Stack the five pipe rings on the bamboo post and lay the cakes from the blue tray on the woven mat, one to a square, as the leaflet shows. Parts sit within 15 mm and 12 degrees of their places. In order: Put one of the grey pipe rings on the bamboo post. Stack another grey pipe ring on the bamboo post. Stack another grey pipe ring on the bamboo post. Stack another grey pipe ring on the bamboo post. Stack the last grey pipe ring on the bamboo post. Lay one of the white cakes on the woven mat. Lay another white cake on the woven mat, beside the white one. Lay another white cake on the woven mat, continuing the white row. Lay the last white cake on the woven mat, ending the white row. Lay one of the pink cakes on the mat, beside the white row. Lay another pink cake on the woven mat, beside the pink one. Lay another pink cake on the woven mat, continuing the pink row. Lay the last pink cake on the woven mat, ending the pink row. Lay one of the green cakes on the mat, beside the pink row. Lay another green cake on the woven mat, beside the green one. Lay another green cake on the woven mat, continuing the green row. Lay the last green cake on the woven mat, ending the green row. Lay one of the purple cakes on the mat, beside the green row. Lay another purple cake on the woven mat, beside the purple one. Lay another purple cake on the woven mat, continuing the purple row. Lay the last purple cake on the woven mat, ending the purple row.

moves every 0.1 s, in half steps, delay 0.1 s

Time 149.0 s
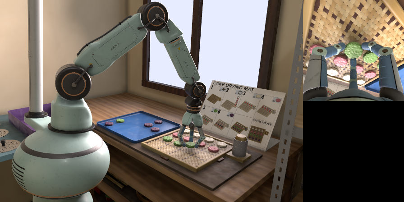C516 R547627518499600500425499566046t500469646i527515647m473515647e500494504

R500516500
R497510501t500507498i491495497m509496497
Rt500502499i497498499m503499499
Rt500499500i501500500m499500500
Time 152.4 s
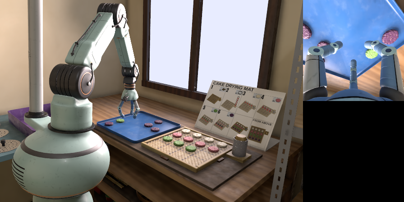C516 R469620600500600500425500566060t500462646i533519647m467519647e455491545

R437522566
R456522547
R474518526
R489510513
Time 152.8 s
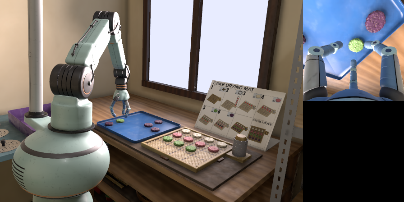C516 R457624613500600500425500566060t500462646i533519647m467519647e448499554

hold
R500500500500500500500
hold
R500504500
R501522498
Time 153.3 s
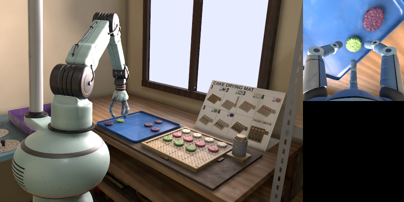C516 R457625614500600500425500566060t500462646i533519647m467519647e448500555

R499538497
R500534500
R500522500
R500510500
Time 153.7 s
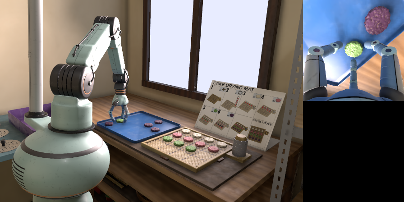C516 R457632614500600500425500566060t500462646i533519647m467519647e448504557

hold
hold
Rt500512500i489494500m511494500
hold
Rt500512500i489493500m511494500
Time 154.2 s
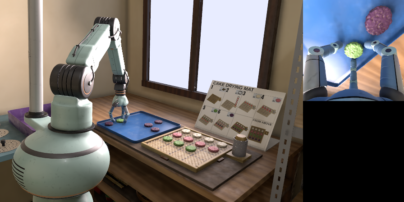C516 R457632614500600500425500566057t500464647i532518647m468519647e448504557

Rt500501499i498498499m502499499
Rt500504498i493496497m506496497
Rt500508497i489493495m511494495
Rt500510497i487492495m513493495
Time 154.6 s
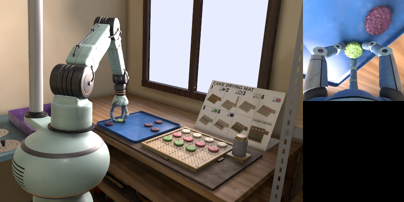C516 R457632614500600500425500566046t500470647i527516647m473515647e448504557

hold
R500492500
R500476500
R500462500
R500452500
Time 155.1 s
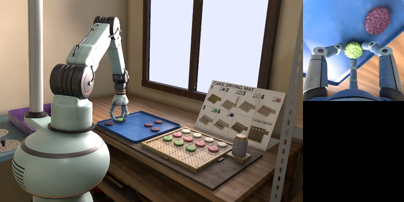C516 R457630613500600500425500566046t500470647i527515647m473516647e448503556

R500460500
R499480502
hold
R500500500
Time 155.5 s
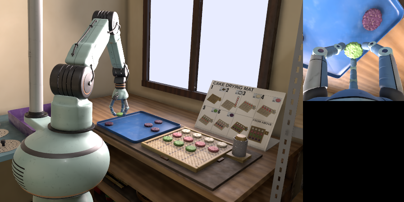C516 R457622614500600500425500566046t500470647i527515647m473516647e447498554

hold
R504498495
R514498486500498500500
R530496469500496500500
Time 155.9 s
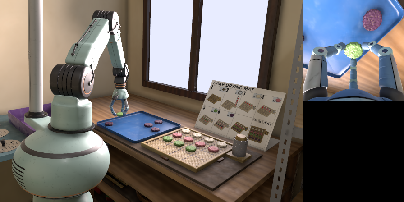C516 R458622612500600500425500566046t500470647i527515647m473516647e448497553

R548496448500496500500
R563496434500494500500
R570496427500490500500
R573496424500490500500
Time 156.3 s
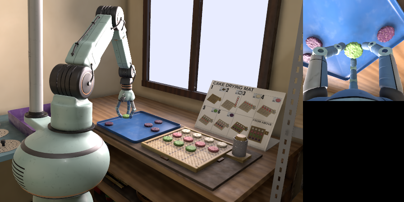C516 R469621601500600501422500562046t500470647i527515647m473516647e453493548

R573498424498488499500
R573500424498486499500
R574500422498486499500
R573500424500486500500
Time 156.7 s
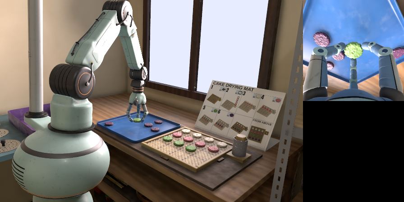C516 R485621584500600500416499555046t500470647i527515647m473515647e462488540

R573498424500484500500
R574500422499484497500
R572500421499484497500
R573500424500484500500
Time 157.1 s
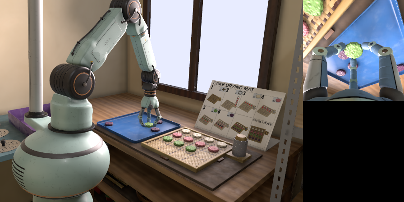C516 R501621566500600500410500544046t500470647i527515647m473515646e472486531

R573500424500484500500
R574500422498482499500
R573500424498482499500
R572500425499484497500
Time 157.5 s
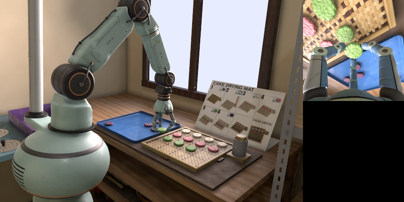C516 R519621547499600500405499530046t500470647i527515647m473515646e483485519

R573500424499486497500
R573500424500486500500
R574500422500486500500
R573500424498488499500i487494495m511494496
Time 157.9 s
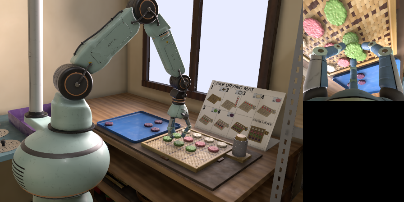C516 R536621530499600501402499520046t500470647i527515647m473515646e491487509

R572500425498490499500
R574502422499490497500
R571506423501492498500
R563516433500494500500
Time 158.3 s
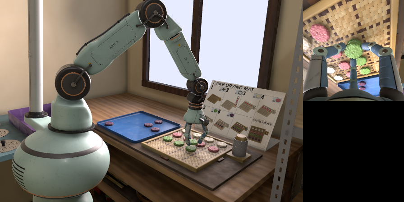C516 R550621515500600500401500513046t500470647i526516647m473515647e497490502

R550530449
R530534469
R511530487499500497500
R501522498
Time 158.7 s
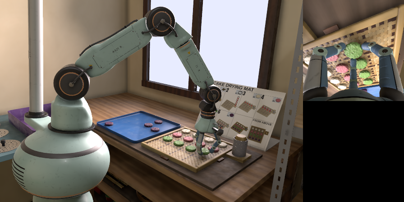C516 R559628505499600500401499511046t500470647i526516647m473515647e506499496

R499512502
R499506502t500505498i494496498m506497498
Rt500500501i499500500m501500500
R500502500t500498500i502501500m498501500
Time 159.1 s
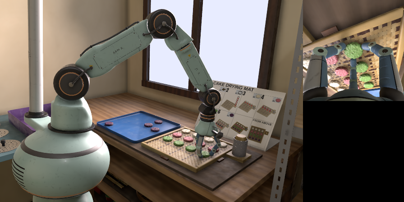C516 R559630505500600500401500511047t500469647i527516647m472516647e506500496

Rt500496500i504502500m497502500
R500502500t500492500i506503500m494503500
Rt500492500i506503500m494504500
Rt500493500i506503500
Rm496503500
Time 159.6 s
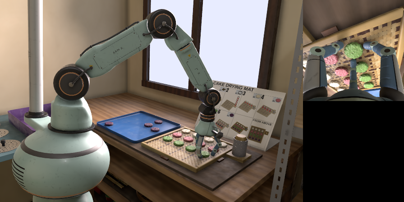C516 R559630505500600500401500511060t500462647i532519647m466519647e506500496

Ri503501500
Rm499501500
Rt500504499i495497499m505497499
Rt500508499i490494498m511494498
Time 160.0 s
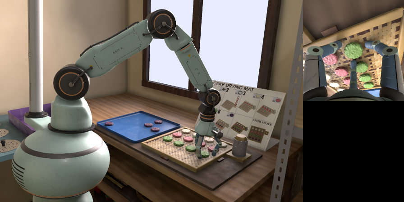C516 R559630505500600500401500511064t500460647i535520646m464520647e506500496

Rt500510498i487493497m513493497
R500492500t500499501i502501501m499501501
R500480500t500495501
R490466509t500494501i507504502m494504502
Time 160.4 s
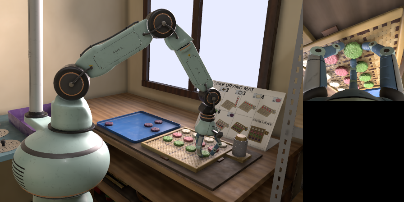C516 R559628505500600500401500511054t500464646i530517646m470518646e505498496

R474452528t500497500i503502500m497502500
R455456549t500499500i501501500
R438474566
R430490573
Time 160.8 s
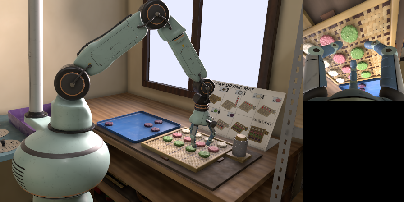C516 R552620513500600500401500511061t500462647i533519647m467519646e499492499

R428496575
R428498575
R427500576
R429500577
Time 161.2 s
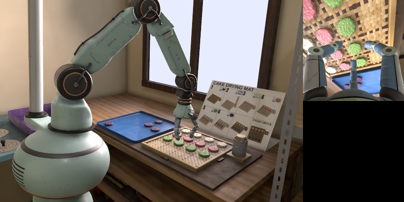C516 R534619532501600500401501511061t500462647i533519647m467519646e489486510

R427500576
R427500576
R427500576
R428502575
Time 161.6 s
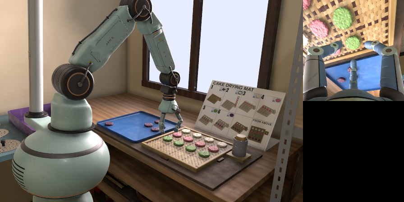C516 R518619549501600500401501511061t500462647i533519647m467519646e481484520

R429506575
R430512573
R437520567
R449522553
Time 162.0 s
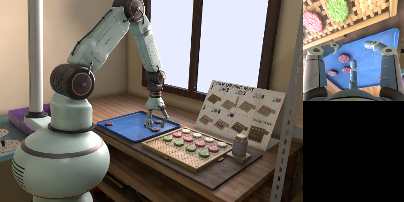C516 R504621563500600500401500511061t500462647i533519647m467519646e475485527

R467520534
R483514517
hold
hold
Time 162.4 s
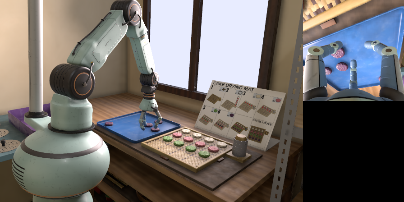C516 R498625570500600500401500511061t500462647i533519647m467519646e472488533

hold
R509496510500506500500
R519494523500516500500
R532494538500524500500
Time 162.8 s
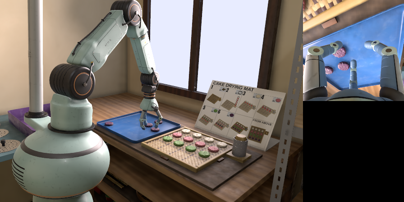C516 R499624571500600500401500515061t500462647i533519647m467519646e472488533

R542496551500530500500
R537504543500526500500
R524510527500518500500
R512506513500510500500
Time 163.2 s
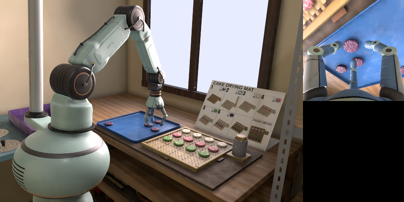C516 R507625581500600500406500535061t500462647i533519647m467519646e475494537

hold
hold
hold
R500522500
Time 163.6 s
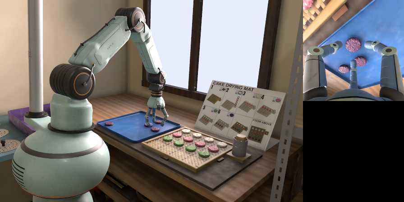C516 R508625581500600500407500536061t500462647i533519647m467519646e476495537

R501540498
R501536498
R500520500
R498510499
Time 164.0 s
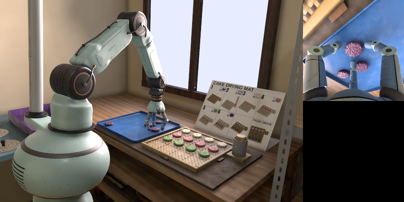C516 R508632581500600500407500536061t500462647i533519647m467519646e478499540

hold
hold
Rt500512500i490494500m510494500
hold
Rt500512500i489494500m510494500
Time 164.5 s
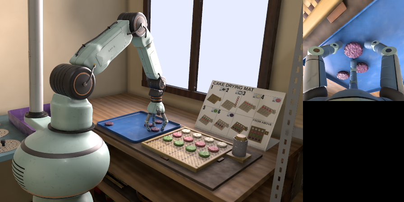C516 R508632581500600500407500536052t500467647i529517647m470517646e478500540

Rt500502499i498499499m501499499
Rt500504498i494496497m505497498
Rt500507497i490494496m510494496
Rt500509496i488493495m512493495
Rt500509497
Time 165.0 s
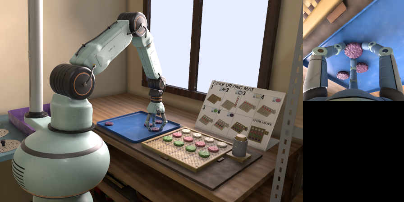C516 R507632581500600500407500536046t500470647i527516647m472516647e478500540

R500492500m511494496
R500478500
R500462500
R500452500
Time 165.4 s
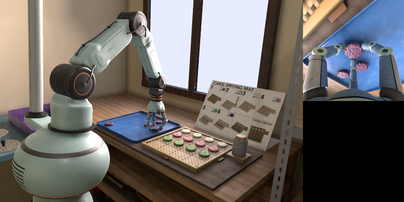C516 R508629581500600500407500536046t500470646i527515646m473516646e476496538

R500458500
hold
hold
hold
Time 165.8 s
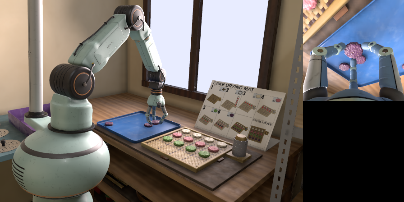C516 R507622581500600500407500536046t500470646i527515646m473516646e475493536

hold
R500498489500506500500
R501496475500512500500
R502496451500518500500
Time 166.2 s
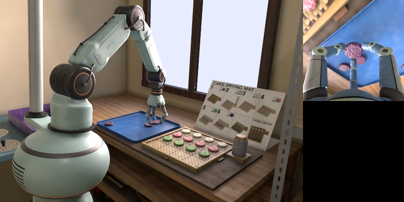C516 R508622579500600500408500539046t500470646i527515646m473516646e475492535

R504496431500526500500
R503496415500534500500
R503496406498536499500
R503498405498538499500
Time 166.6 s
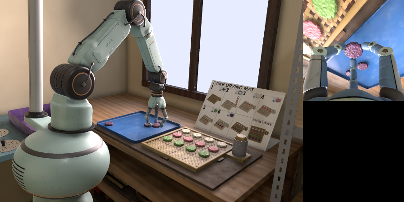C516 R508621563500600501418500558046t500470646i527515646m473516646e476486527

R504500403500538500500
R502504402499534502500
R502508408497528501500
R503522428498522499500
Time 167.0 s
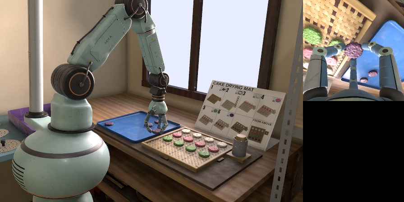C516 R509622542500600501437499578046t500470646i527515646m473516646e480481517

R502532451498514499500
R501532475498508499500
R499526491
R498516499
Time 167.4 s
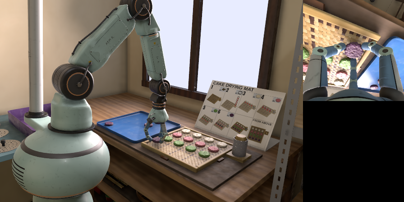C516 R509628533500600500445500583046t500470646i527515646m473516646e484485516

R500510500t500507498i491495497m509496497
Rt500502499i497498499m503499499
Rt500499500i501501500m499500500
Rt500497500i503502500m497501500
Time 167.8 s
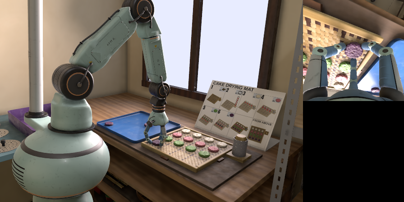C516 R509630533500600500445500583048t500469646i528516647m472516646e485486517

Rt500495500i504502500m496502500
Rt500493500i505503500m495503500
Rt500495500i503502500m497502500
hold
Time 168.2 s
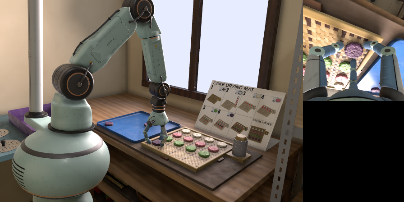C516 R509630533500600500445500583059t500462646i532519647m467519646e485486517

hold
hold
R500486500
R498472506
R495460528
